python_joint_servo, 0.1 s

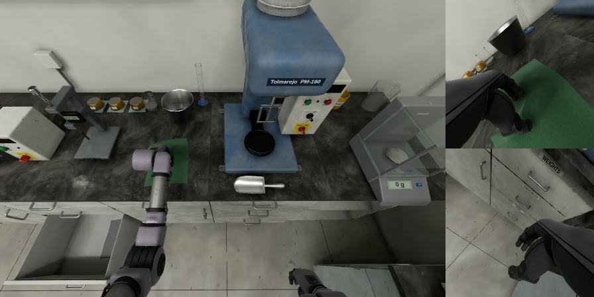R joints -46 0 132 0 -74 0, 131 -270 757, -43 0 -90, 90 0 -43, 41, tips 15 19 124, 23 75 125, 5 75 125, -11 40 66, -27 38 59. L joints 26 -1 76 -6 -65 9, 630 273 838, 0 0 -100, -99 -13 0, 49, tips 15 -15 124, 23 -79 126, 5 -79 125, -11 -40 66, -27 -38 59. Torso joints 470. Base. Head 0 57. Camera 230 0 1570, 54 0 -84, 0 -100 0
right.servo_j([-0.799, 0.002, 2.299, 0.006, -1.300, 0.001])
right.gripper.move(0.041)
right.move_thumb(0.015, 0.019, 0.124)
right.move_index(0.023, 0.075, 0.125)
right.move_middle(0.005, 0.075, 0.125)
right.move_ring(-0.011, 0.040, 0.066)
right.move_little(-0.027, 0.038, 0.059)
left.servo_j([0.451, -0.023, 1.319, -0.110, -1.133, 0.151])
left.gripper.move(0.049)
left.move_thumb(0.015, -0.015, 0.124)
left.move_index(0.023, -0.079, 0.126)
left.move_middle(0.005, -0.079, 0.125)
left.move_ring(-0.011, -0.040, 0.066)
left.move_little(-0.027, -0.038, 0.059)
torso.move(0.470)
base.move(0.000, 0.000, 0.000)
head.move(-0.001, 1.002)

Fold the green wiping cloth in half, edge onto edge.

right.gripper.move(0.042)
right.move_thumb(0.016, 0.018, 0.125)
right.move_middle(0.005, 0.075, 0.126)
right.move_ring(-0.012, 0.040, 0.066)
left.servo_j([0.451, -0.023, 1.317, -0.110, -1.129, 0.152])
left.gripper.move(0.050)
left.move_index(0.023, -0.079, 0.125)
left.move_ring(-0.011, -0.039, 0.066)
head.move(0.001, 1.002)
